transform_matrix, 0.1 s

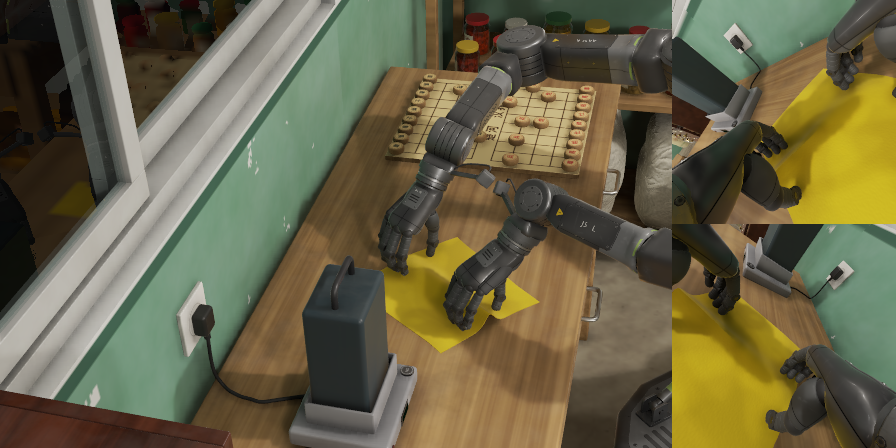R 576 -329 16, 2 0 -100, 97 24 2, 56, tips 15 10 124, 21 81 125, 4 81 125, -12 82 121, -27 81 109. L 563 -155 15, 1 -1 -100, -99 13 -2, 57, tips 14 -10 124, 21 -83 125, 4 -83 125, -13 -84 122, -27 -84 109. Camera 1343 969 1153, -35 -74 -57, -88 47 -7
right matrix: -0.242 0.970 0.021 0.576 0.970 0.242 0.004 -0.329 -0.001 0.022 -1.000 0.016; gripper: 0.056; thumb: 0.015 0.010 0.124; index: 0.021 0.081 0.125; middle: 0.004 0.081 0.125; ring: -0.012 0.082 0.121; little: -0.027 0.081 0.109
left matrix: -0.127 -0.992 0.015 0.563 -0.992 0.127 -0.006 -0.155 0.004 -0.015 -1.000 0.015; gripper: 0.057; thumb: 0.014 -0.010 0.124; index: 0.021 -0.083 0.125; middle: 0.004 -0.083 0.125; ring: -0.013 -0.084 0.122; little: -0.027 -0.084 0.109

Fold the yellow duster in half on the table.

right matrix: -0.243 0.970 0.024 0.572 0.970 0.243 0.006 -0.330 0.000 0.024 -1.000 0.013; gripper: 0.047; thumb: 0.015 0.015 0.124; index: 0.021 0.076 0.125; middle: 0.004 0.076 0.125; ring: -0.012 0.077 0.121; little: -0.027 0.076 0.109
left matrix: -0.126 -0.992 0.017 0.560 -0.992 0.126 -0.005 -0.153 0.002 -0.017 -1.000 0.013; gripper: 0.049; thumb: 0.015 -0.015 0.124; index: 0.021 -0.078 0.125; middle: 0.004 -0.078 0.125; ring: -0.013 -0.079 0.122; little: -0.027 -0.080 0.109
